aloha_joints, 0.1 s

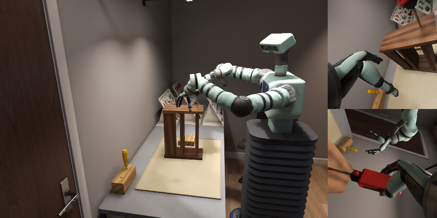R joints 90 44 -61 124 57 -95 47, 474 5 513, 86 -22 -47, 34 92 21, 32, tips -7 19 101, 18 61 105, 4 66 105. L joints 71 64 -48 96 108 -77 29, 537 195 411, 4 -4 -100, -77 64 -6, 81, tips 12 11 103, 18 -87 105, 4 -90 106. Torso joints 369. Base. Camera 358 1479 821, 22 -93 -31, -98 -21 -4
[1.240, 1.121, -0.842, 1.673, 1.892, -1.349, 0.499, 1.00, 0.012, 0.011, 0.103, 0.018, -0.087, 0.105, 0.004, -0.090, 0.106, 1.574, 0.762, -1.073, 2.173, 1.003, -1.665, 0.820, 0.40, -0.007, 0.019, 0.101, 0.018, 0.061, 0.105, 0.004, 0.066, 0.105, 0.369, 0.000, 0.000, 0.000]

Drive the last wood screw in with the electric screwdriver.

[1.243, 1.116, -0.844, 1.667, 1.892, -1.351, 0.498, 1.00, 0.012, 0.011, 0.103, 0.018, -0.089, 0.105, 0.004, -0.090, 0.106, 1.570, 0.756, -1.091, 2.163, 1.015, -1.680, 0.821, 0.21, 0.018, 0.069, 0.072, 0.016, 0.024, 0.087, 0.004, 0.042, 0.097, 0.368, 0.000, 0.000, 0.000]
